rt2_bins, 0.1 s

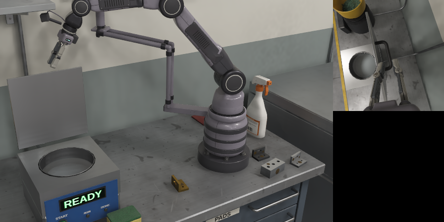R 285 -543 450, 27 -43 -86, -70 -70 12, 17. Camera 1498 133 919, -88 -21 -43, -24 97 1

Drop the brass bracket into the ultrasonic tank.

0 130 135 130 130 129 128 207
